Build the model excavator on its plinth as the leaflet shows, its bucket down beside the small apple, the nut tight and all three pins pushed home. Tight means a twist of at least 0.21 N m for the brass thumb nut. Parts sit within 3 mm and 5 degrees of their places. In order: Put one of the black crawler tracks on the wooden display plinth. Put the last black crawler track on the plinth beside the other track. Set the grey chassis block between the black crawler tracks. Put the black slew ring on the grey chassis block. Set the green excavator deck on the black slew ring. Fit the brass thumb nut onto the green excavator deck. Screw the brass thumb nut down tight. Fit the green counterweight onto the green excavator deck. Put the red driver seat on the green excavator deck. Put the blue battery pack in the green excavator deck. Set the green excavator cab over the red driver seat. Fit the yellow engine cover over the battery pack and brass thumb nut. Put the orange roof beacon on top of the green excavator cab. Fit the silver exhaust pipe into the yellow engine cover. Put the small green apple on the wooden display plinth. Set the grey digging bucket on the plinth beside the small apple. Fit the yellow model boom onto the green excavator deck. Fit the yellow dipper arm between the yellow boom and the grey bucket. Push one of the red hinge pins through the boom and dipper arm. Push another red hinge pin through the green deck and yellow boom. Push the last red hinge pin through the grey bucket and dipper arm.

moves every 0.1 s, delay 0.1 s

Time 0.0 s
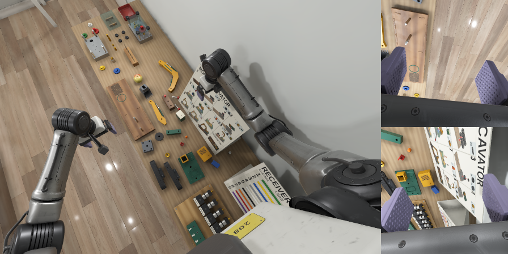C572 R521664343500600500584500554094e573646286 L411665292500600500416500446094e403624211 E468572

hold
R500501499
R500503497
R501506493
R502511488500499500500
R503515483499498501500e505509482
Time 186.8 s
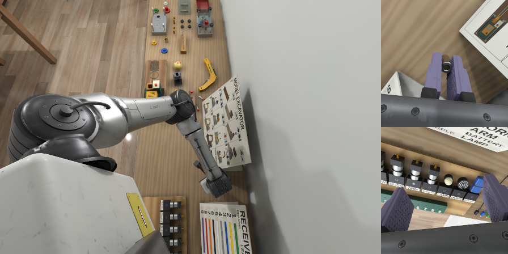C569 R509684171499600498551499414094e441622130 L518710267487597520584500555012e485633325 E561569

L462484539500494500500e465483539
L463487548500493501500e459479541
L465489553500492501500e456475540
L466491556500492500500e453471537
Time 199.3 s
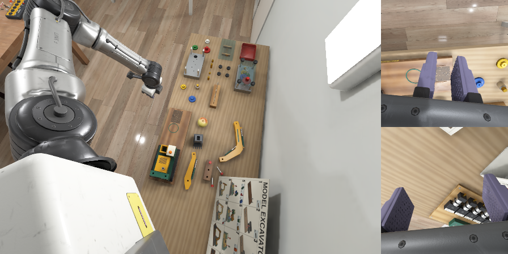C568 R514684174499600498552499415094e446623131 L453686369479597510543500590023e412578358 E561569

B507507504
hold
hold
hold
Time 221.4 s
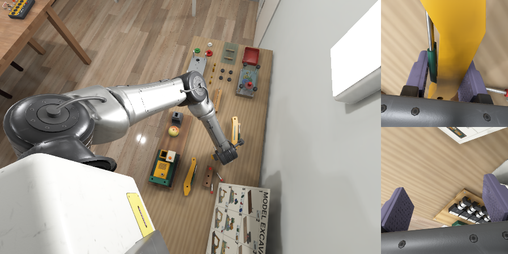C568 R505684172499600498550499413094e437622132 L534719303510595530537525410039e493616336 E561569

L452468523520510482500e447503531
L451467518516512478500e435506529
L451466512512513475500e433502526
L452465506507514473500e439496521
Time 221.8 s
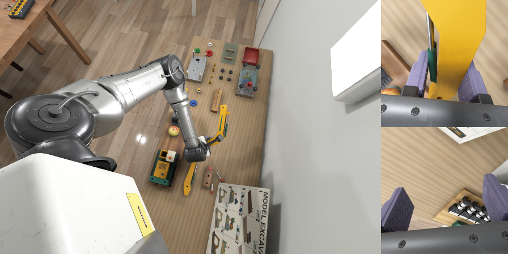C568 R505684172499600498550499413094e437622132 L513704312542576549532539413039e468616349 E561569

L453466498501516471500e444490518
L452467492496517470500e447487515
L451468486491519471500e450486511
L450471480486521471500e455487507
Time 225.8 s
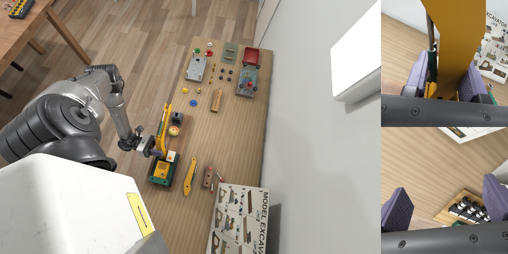C568 R505684172499600498550499413094e437622132 L469694298597493476474470408039e424623345 E561569

L502504499502500506500
L502505499501500505500
L501505500501500503500
L501505500
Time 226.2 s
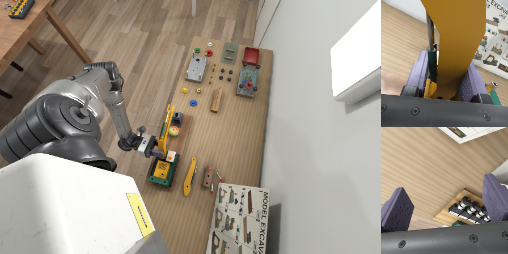C568 R505684172499600498550499413094e437622132 L470696298597500476477470407039e424623345 E561569

L500505500
L500505501
L500505500
L500505500
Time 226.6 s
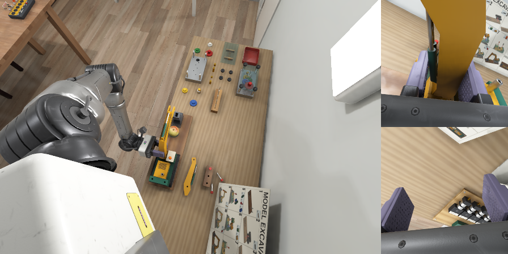C568 R505684172499600498550499413094e437622132 L470698298597500475477470407039e424624344 E561569

L500504500
L500504500
L500503500
hold
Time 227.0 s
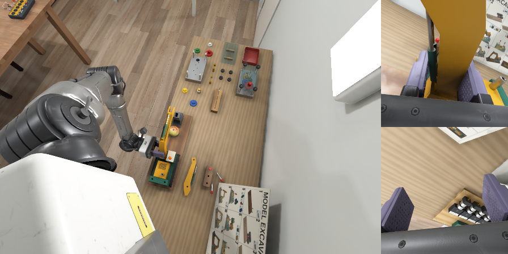C568 R505684172499600498550499413094e437622132 L470700298597500476477470407039e425625343 E561569

hold
L500500500
hold
hold
hold
L500500500500500500516
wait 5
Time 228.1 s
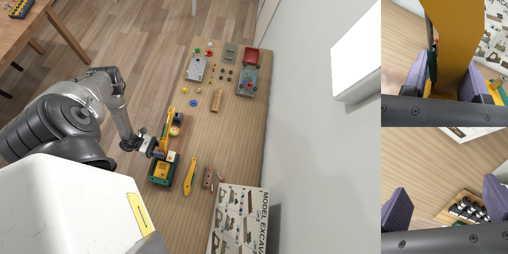C568 R505684172499600498550499413094e437622132 L470700298597500476477470407055e425625343 E561569

hold
hold
L499500500
L495501501
L490500502
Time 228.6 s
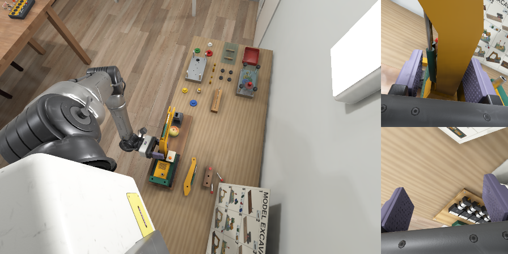C568 R505684172499600498550499413094e437622132 L469700298597500476477470407055e424625343 E561569

L485496503500499501500
L482489502499497502500
L482478499499493503500
L487470494498488505500
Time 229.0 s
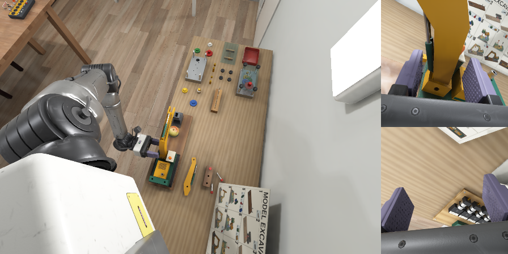C568 R505684172499600498550499413094e437622132 L461693298599503483485469406055e419621345 E561569

L494467489495483508500
L499472485493478511500
L501484482490473514500e490505492
L502495481487470516500e496517485
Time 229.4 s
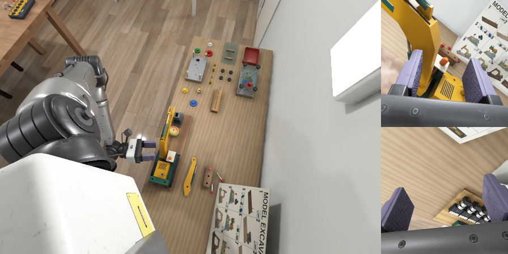C568 R505684172499600498550499413094e437622132 L460683293597519512519460411055e412617345 E561569

L504504480484469518500e499524480
L504510480482469519500e501526478
L503511480480470519500e503525478
L504511481477471520500
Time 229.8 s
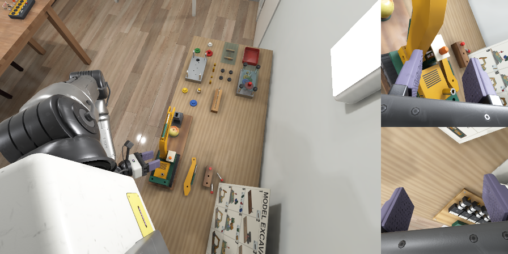C568 R505684172499600498550499413094e437622132 L462686284574552544567452443055e412628336 E561569

L505511482475473520500
L505510482474474519500
L505510482473474517500
L506509484473473515500
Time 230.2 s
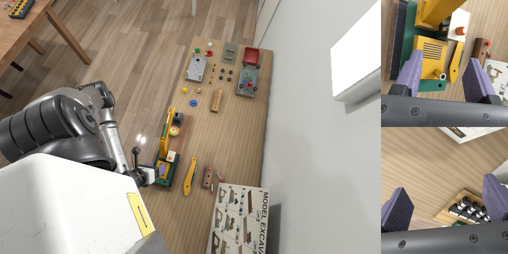C568 R505684172499600498550499413094e437622132 L464691276536585539593463494055e414634331 E561569

L506507486474471512500
L506506488476469510500
L507505489478466508500e501502498
L508504491481464506500e499503496
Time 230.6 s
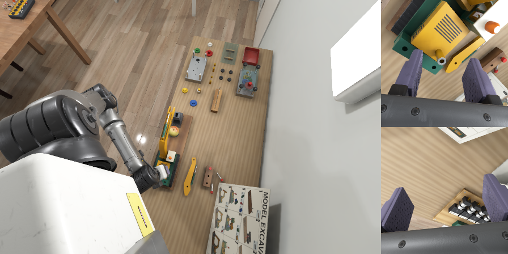C568 R505684172499600498550499413094e437622132 L467694271508599515587485548055e415636329 E561569

L510504493486463504500e496505491
L512505493490462503500e495509485
L515506493494460501500e495512480
L518506495498459500500
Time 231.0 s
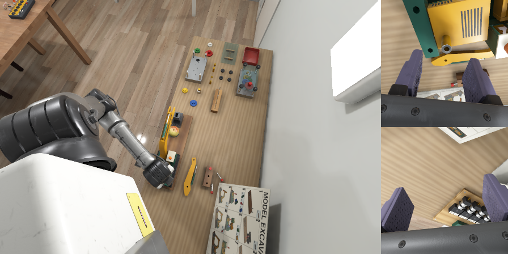C568 R505684172499600498550499413094e437622132 L472696267500600500545500589055e413639323 E561569

L519505497500459500500
L520507499500458500500
L521511500500458500500
L522517501500459499500
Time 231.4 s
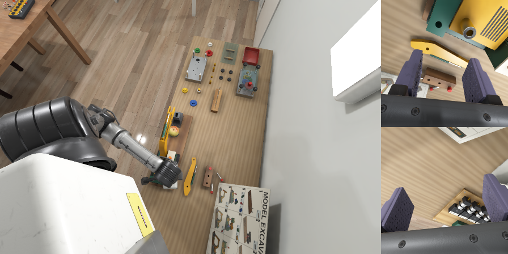C568 R505684172499600498550499413094e437622132 L481699267500600500483500599055e412646310 E561569

L523524503500459499500
L524531505500459500500
L525537506501460500500e513514465
L524537506501464500500
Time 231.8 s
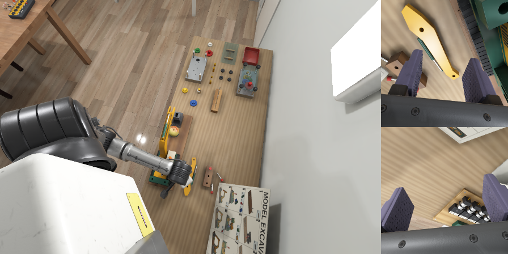C568 R505684172499600498550499413094e437622132 L492713268500600500429500570055e415652294 E561569

L520533507500469500500
L516527507500476499500
L511517505501485499500
L507509503501492500500
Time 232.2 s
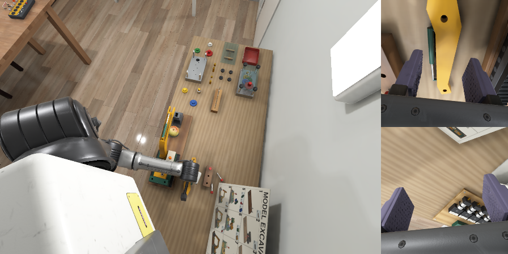C568 R505684172499600498550499413094e437622132 L499724271500600500408500539055e421656284 E561569

L503504502500496500500
hold
hold
hold
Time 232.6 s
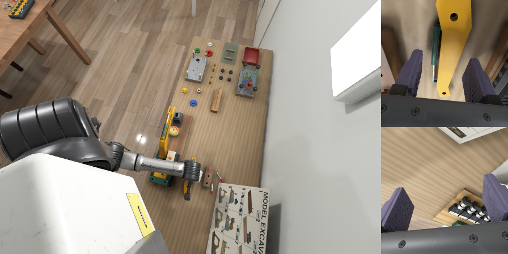C568 R505684172499600498550499413094e437622132 L499725272500600500407500536055e422656283 E561569

L502501503
L503503508
L504507512
L504510514
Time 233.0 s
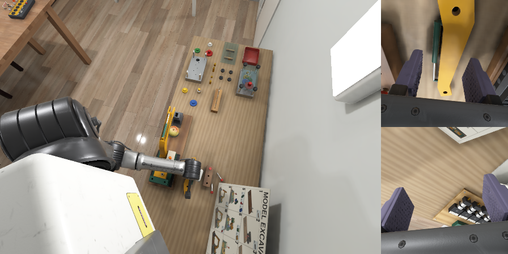C568 R505684172499600498550499413094e437622132 L501727274500600500407500536055e423656284 E561569

L503512512
L503512509
L502510505
L501507503
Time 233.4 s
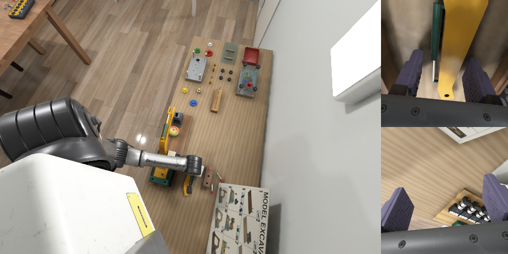C568 R505684172499600498550499413094e437622132 L502732279500600500407500536055e426657286 E561569

hold
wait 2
L500500500500500500470
hold
hold
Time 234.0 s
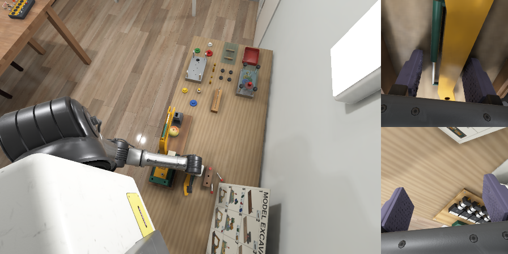C568 R505684172499600498550499413094e437622132 L502733279500600500407500536055e426657286 E561569

hold
hold
hold
hold
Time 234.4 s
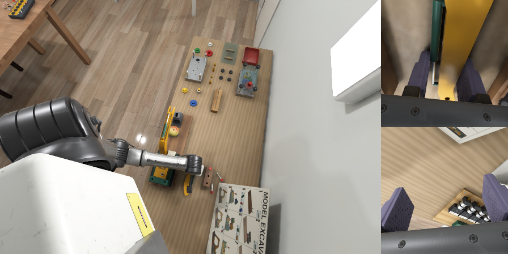C568 R505684172499600498550499413094e437622132 L502733279500600500407500536037e426657286 E561569

hold
L500497500
L499493501
L496484503498498500500
L493473505495497501500
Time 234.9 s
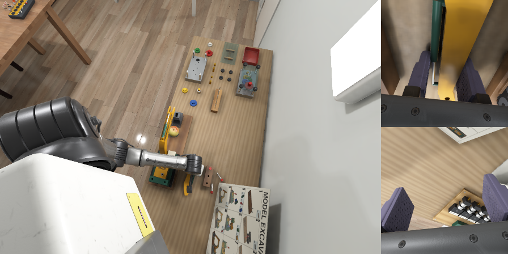C568 R505684172499600498550499413094e437622132 L501729279500600499406501535037e424656287 E561569

L490461507492495502500e483494513
L487451510490493503500e481492516
L485445513488492503500
L484443514487492502500
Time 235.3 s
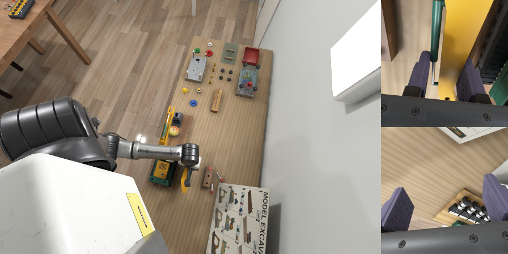C568 R505684172499600498550499413094e437622132 L495706284498598482403502524037e416653292 E561569

L484442514486491502500
L485441515486490502500
L486441517487489501500e485488522
L486441517487489500500e482478543
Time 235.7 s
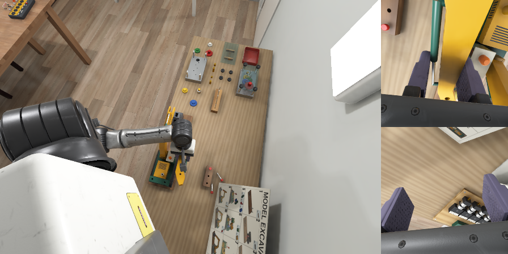C568 R505684172499600498550499413094e437622132 L490683290500594465401504510037e409649299 E561569

L484443520485488500500e476465557
L484446523483485499500e471459551
L484452527482482497500e467466525
L483460531480478495500e464476498
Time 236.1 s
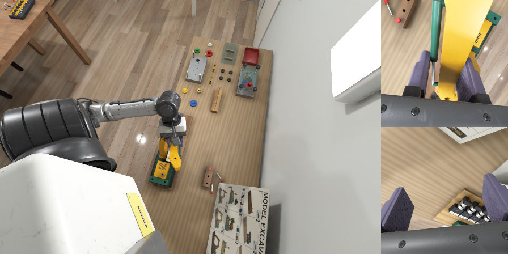C568 R505684172499600499550499413094e437622132 L483660300512583446401506487037e397634317 E561569

L482472538478474492500e465486479
L482485545478471490500e471496466
L484498550479469488500e483505461
L486510552481468486500e495512461
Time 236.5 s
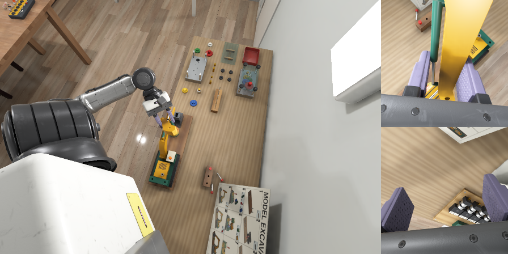C568 R505684172499600498550499413094e437622132 L475652319548559435416508446037e385631305 E561569

L488521552483469485500e506519466
L491530551486471485500e516523473
L494537548489473486500
L496541543491476487500
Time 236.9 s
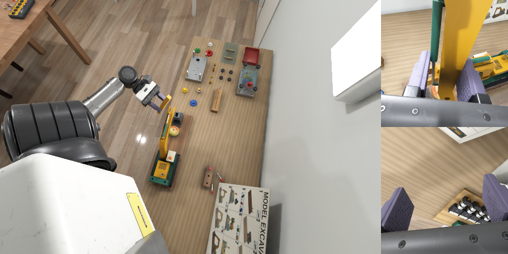C568 R505684172499600498550499413094e437622132 L471663340582531452448508415037e390640294 E561569

L499541536493480489500
L504536528495484491500
L510527519497488493500
L514517511498492496500
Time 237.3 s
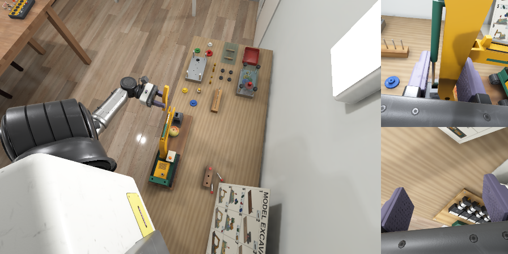C568 R505684172499600498550499413094e437622132 L473678353595515472470507405037e402647292 E561569

L514510505498496498500
L511504501
L507501499500499500500
L503500499
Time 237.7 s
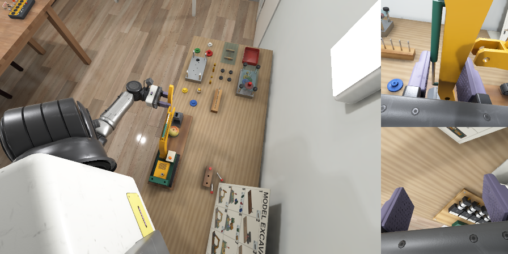C568 R505684172499600498550499413094e437622132 L478681354596513475474506404037e406649292 E561569

hold
hold
L503503499
L507507498
L512511498500500501500
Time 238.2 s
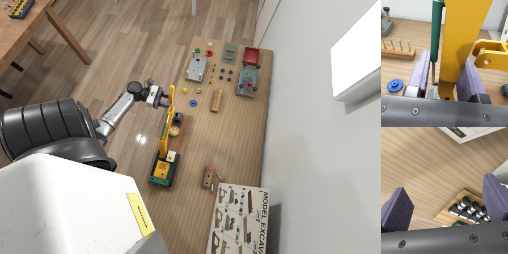C568 R505684172499600498550499413094e437622132 L479682353596513475474506404037e407650292 E561569

L515514498
L513514498
L509513498
L504510499
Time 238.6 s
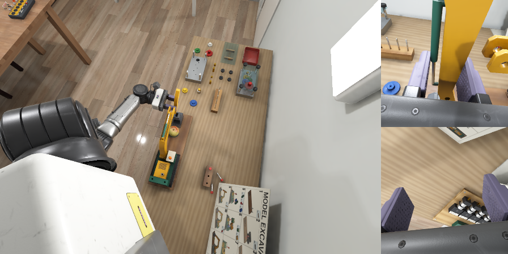C568 R505684172499600498550499413094e437622132 L484687352596513475474505404037e412651293 E561569

L501506500
L500503500
hold
hold
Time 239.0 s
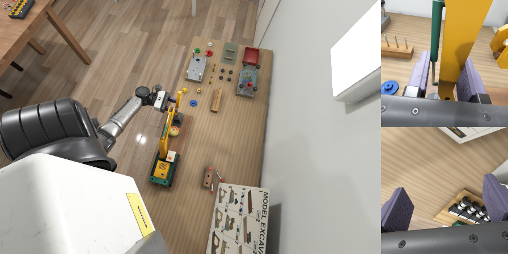C568 R505684172499600498550499413094e437622132 L485690352596514475474505403037e413652294 E561569

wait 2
L500502500
L500503500
L500503500
L501502500
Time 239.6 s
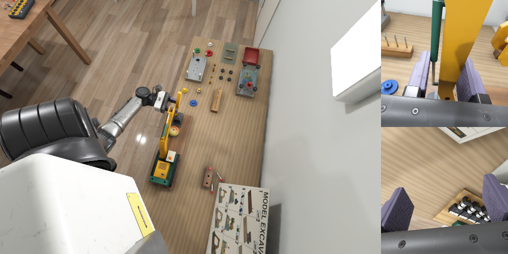C568 R505684172499600498550499413094e437622132 L485691352596514475474505403037e413652294 E561569

L502501499
L501500499501499499500
L498501500501498496500
L496501501500497493500
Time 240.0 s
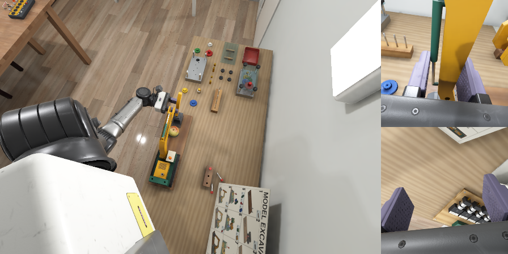C568 R505684172499600498550499413094e437622132 L485691352596513476475507403037e414652293 E561569

L496501501500496492500
L496501500500496493500
L495502499500496493500
L495501500501495493500
